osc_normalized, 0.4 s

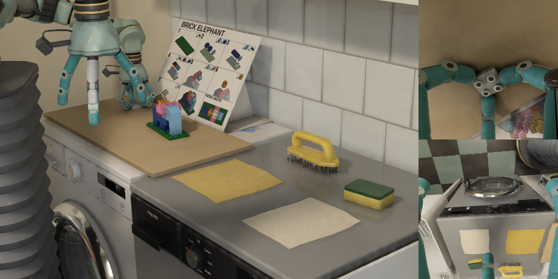R 400 -376 318, 0 0 -100, 0 100 0, 142, tips 0 -82 147, 71 41 147, -71 41 147. L 388 593 16, 0 0 -100, -31 95 0, 34, tips 0 23 133, 22 -13 133, -23 -13 133. Base. Camera 554 -1562 664, 3 94 -34, 100 -4 -3

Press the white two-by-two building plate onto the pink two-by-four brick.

[0.000, 0.000, 0.000, 0.000, 0.000, 0.000, -1.00, 0.000, 0.000, 0.000, 0.000, 0.000, 0.000, 0.000, 0.000, 0.000, -0.005, -0.001, 0.042, 0.000, 0.000, 0.000, 0.75, 0.000, -0.010, -0.012, -0.037, 0.020, -0.018, 0.046, 0.019, -0.024, 0.000, 0.000, 0.000]
